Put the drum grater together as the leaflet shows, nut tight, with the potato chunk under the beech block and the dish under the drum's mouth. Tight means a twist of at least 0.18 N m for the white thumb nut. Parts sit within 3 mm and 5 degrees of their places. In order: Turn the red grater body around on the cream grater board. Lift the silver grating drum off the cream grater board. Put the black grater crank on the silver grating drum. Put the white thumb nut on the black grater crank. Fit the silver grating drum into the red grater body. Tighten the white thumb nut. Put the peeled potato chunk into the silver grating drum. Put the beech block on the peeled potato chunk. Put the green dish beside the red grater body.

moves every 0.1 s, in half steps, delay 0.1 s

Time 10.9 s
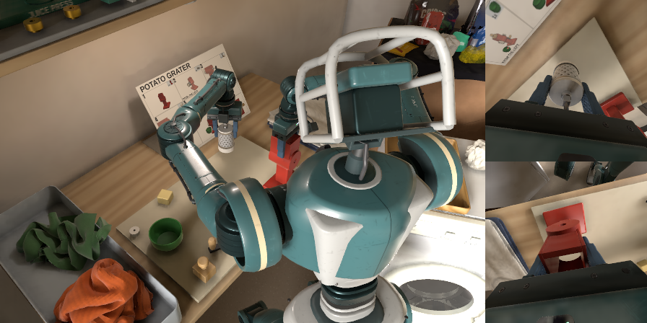C543 R536692462499600501436501423056e609634476 L486703498501600500600499491054e459648427

hold
R492484497500508500500 L496490485
R482484498500520500500 L488482468e467484478
R469482496500534500500 L474468442
R457468496502546501500 L464456416
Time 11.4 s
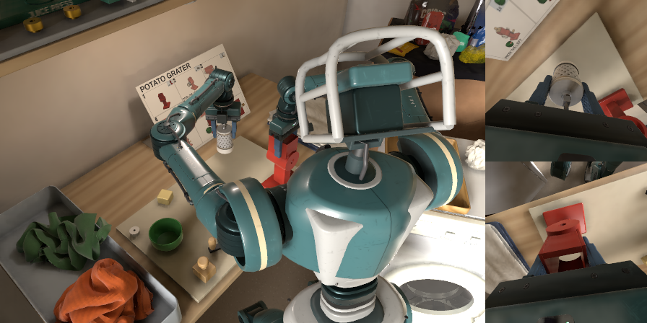C543 R532691462500600501425501434056e605633476 L483699491501600500600499491054e451645421

R448466495502554501500 L459444403
R447474494502556501500 L459440396
R449484493499556502500 L460438394
R450484496499556502500 L460438394e443476412
R450480496500556500500 L460438394e451476410
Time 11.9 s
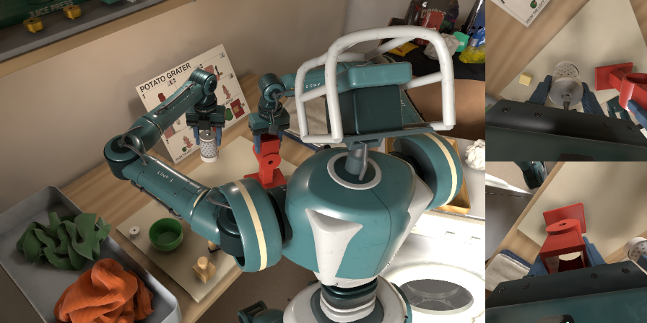C543 R518689461501600501403501478056e594631475 L472685466501600501600499491054e435641404

R449480493502558501500 L460440394e459484410
R449480490502558501500 L458438393e467484409
R449482490500556500500 L455436394
R452482490500556500500 L456438399
R452482492502558501500 L460446411
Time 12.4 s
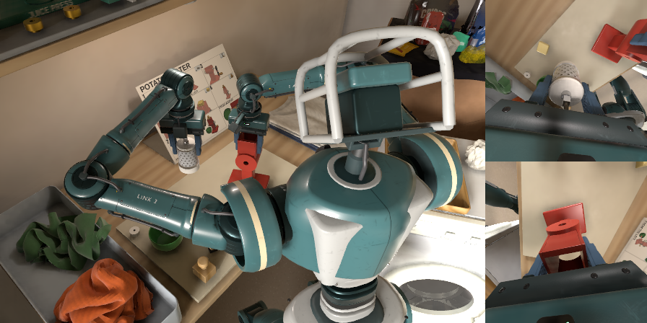C543 R503688460502600500405501532056e580629470 L460669438501600501600499491054e424636378

R449480493502558501500 L472460434
R448480492500556500500 L484476458
R451482491499556502500 L493486481
R455482492502552501500
R468482493502538501500
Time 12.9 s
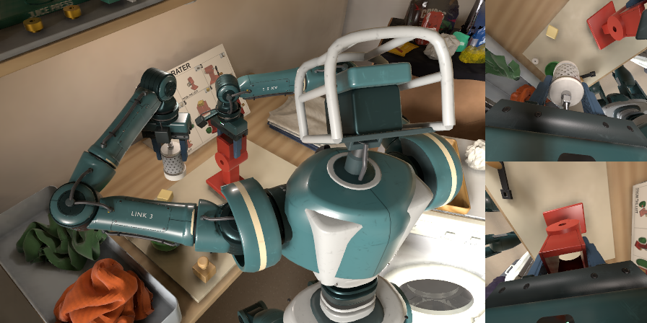C543 R489688458502600500437501578056e566628464 L455661425501600500600499491054e422636364

R482480495502522501500
R492496497502512501500 L502498497
R498484499
R504476498
hold
